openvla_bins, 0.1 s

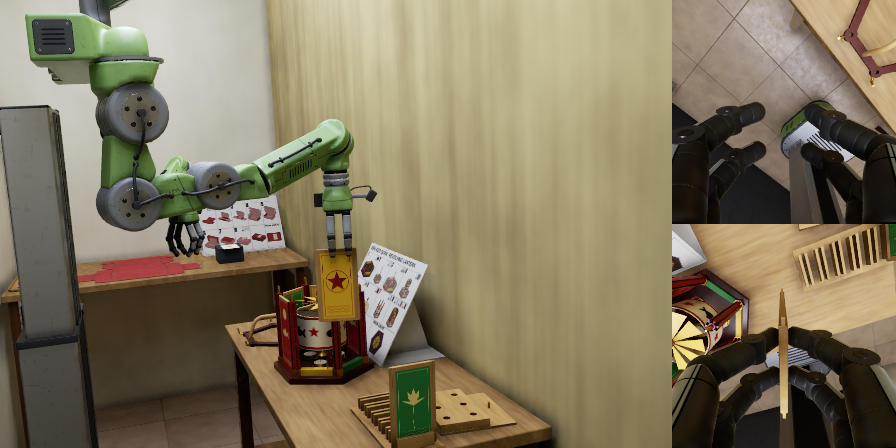R 10 60 1544, 6 99 14, 1 14 -99, 1, tips 18 -9 146, 18 9 146, -18 8 147, -18 -9 146. L -469 86 2105, 5 99 14, 89 2 -46, 30, tips 18 23 147, 18 -23 147, -18 -23 147, -18 23 147. Base. Camera 642, -6 -99 -14

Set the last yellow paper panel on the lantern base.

121 118 143 127 132 127 0 128 128 128 128 128 128 128 128 128 128 128 128 128 128 128 128 128 128 61 128 128 128 128 128 128 128 128 128 128 128 128 128 128 128
